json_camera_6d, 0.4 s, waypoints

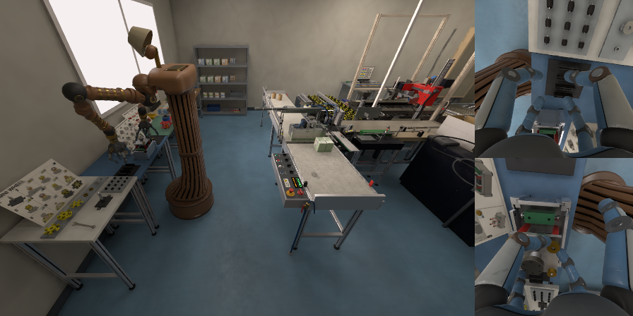R -977 -231 1911, -7 86 50, 77 37 -53, 22, tips 0 -21 178, 116 0 177, 1 20 178, -115 0 177. L -1005 14 1543, 0 82 58, -60 46 -65, 66, tips 0 42 179, 43 0 179, 0 -43 179, -43 0 179. Base. Camera 1101, 0 -82 -58
{"right": {"position": [-0.977, -0.231, 1.911], "rotation": [0.637, -0.346, 0.689, 0.768, 0.367, -0.525], "gripper": 0.022, "thumb": [0.000, -0.021, 0.178], "index": [0.116, 0.000, 0.177], "middle": [0.001, 0.020, 0.178], "ring": [-0.115, 0.000, 0.177]}, "left": {"position": [-1.005, 0.014, 1.543], "rotation": [0.799, 0.349, -0.489, -0.601, 0.460, -0.654], "gripper": 0.066, "thumb": [0.000, 0.042, 0.179], "index": [0.043, 0.000, 0.179], "middle": [0.000, -0.043, 0.179], "ring": [-0.043, 0.000, 0.179]}, "base": [0.000, 0.000, 0.000]}

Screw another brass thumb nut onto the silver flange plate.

{"right": {"position": [-0.984, -0.223, 1.899], "rotation": [0.637, -0.346, 0.689, 0.768, 0.367, -0.525], "gripper": 0.026, "thumb": [0.000, -0.024, 0.177], "index": [0.116, 0.000, 0.177], "middle": [0.001, 0.023, 0.178], "ring": [-0.116, 0.000, 0.176]}, "left": {"position": [-1.005, 0.014, 1.543], "rotation": [0.799, 0.350, -0.489, -0.601, 0.460, -0.654], "gripper": 0.065, "thumb": [0.000, 0.042, 0.179], "index": [0.043, 0.000, 0.179], "middle": [0.000, -0.043, 0.179], "ring": [-0.043, 0.000, 0.179]}, "base": [0.000, 0.000, 0.000]}
